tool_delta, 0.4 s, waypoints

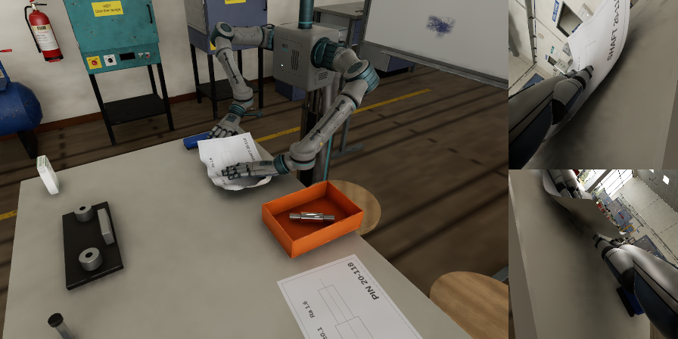R -120 634 1018, -26 94 -23, -30 -31 -90, 26, tips 56 104 74, 26 140 92, 5 150 97, -18 142 92, -39 120 81. L -25 658 809, -37 93 -4, 91 36 -21, 26, tips 55 -104 74, 27 -140 92, 4 -150 97, -18 -143 91, -39 -120 81. Camera 1492, -1 59 81, 100 2 0

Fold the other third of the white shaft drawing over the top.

R500500500500500500501t501500500m500500499r500499500l500500500 L501502504499499500499t500500500i500500501m499500500r500500500l500500500
